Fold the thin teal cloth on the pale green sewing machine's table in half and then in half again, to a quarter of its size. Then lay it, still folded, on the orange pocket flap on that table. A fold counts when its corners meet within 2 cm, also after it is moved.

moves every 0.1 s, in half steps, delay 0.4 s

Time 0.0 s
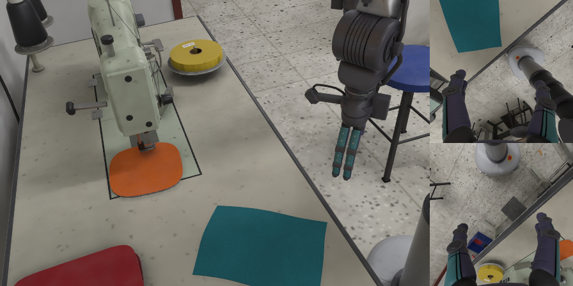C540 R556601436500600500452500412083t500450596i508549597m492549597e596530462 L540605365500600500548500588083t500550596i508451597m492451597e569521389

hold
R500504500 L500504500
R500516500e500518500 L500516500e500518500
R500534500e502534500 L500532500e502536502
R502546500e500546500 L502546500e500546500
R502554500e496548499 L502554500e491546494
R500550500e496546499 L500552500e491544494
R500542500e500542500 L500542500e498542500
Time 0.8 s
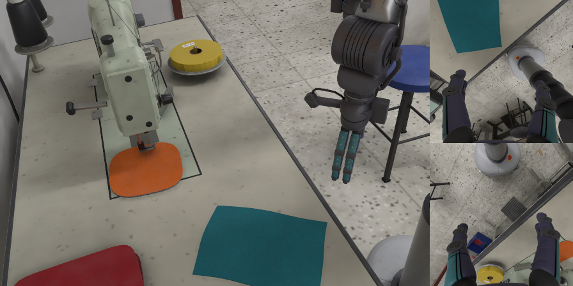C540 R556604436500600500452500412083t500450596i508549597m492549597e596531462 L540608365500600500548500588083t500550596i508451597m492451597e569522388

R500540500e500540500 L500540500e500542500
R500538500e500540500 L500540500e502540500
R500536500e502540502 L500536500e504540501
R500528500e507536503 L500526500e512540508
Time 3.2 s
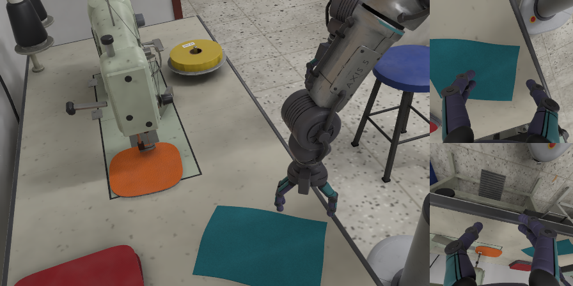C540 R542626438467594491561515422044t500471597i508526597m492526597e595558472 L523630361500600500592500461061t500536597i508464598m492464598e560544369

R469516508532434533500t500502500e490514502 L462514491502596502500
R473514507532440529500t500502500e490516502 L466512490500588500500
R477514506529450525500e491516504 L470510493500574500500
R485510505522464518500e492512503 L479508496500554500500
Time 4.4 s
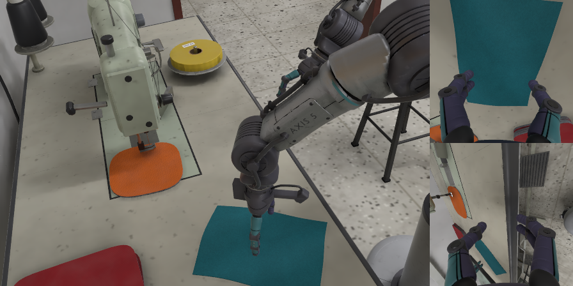C540 R528632441438576482573564522037t500475596i508524597m492524597e591566475 L506635357500600501472501404070t500541596i508460597m492460597e549557349

L500534500
L500536500500498498500
L500534502
L500524502
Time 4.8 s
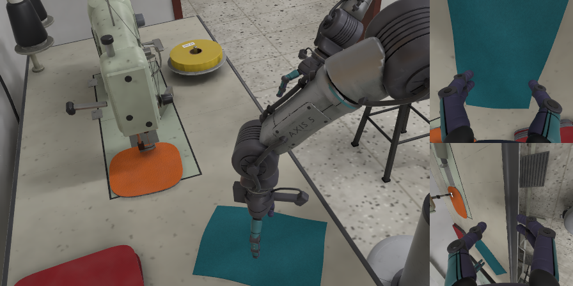C540 R528632441438576482573564522037t500475596i508524597m492524597e591566475 L506638357500600501472501404070t500541596i508460597m492460597e548558350

L500512500
L502504500
hold
L500502498500500500500
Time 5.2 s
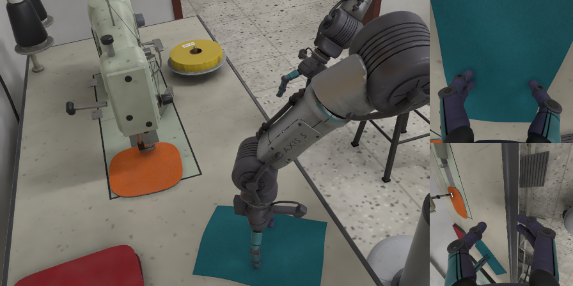C540 R528632441438576482573564522037t500475596i508524597m492524597e591566475 L506646357501600501473501404070t500541596i508460597m492460597e544563351

Lt500499500
R500500500
L502504500
Lt500499501
hold
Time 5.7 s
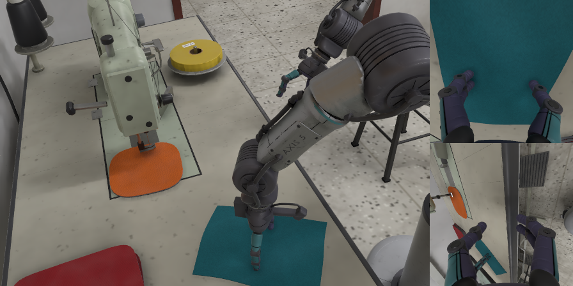C540 R528632441438576482573564521037t500475596i508524597m492524597e591566475 L506646357500600500473500404070t500541596i508460596m492460597e544563351

L500506500
L501506506500504500500
L501506514502510500500i500500501m500500501
L501504526502520500500t500498501
L503504538502526500500t500497501
L503506548500534500500i500498500m500498500
L502506557500538500500
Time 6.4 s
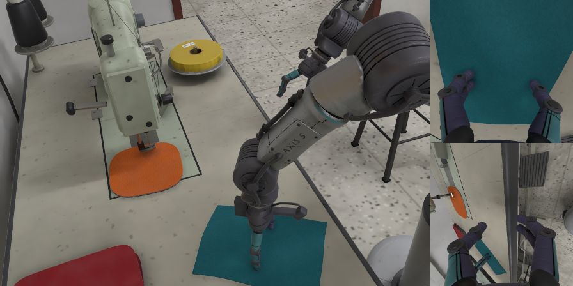C540 R528632441438576482573564522037t500475596i508524597m492524597e591566475 L506646358500600500471500404070t500542596i508461596m492461596e544563351

L501504561500540498500t500497501
L501504563500540498500t500497501i500498500
L501504563502542500500t500497501m500498500
L503504562502542500500
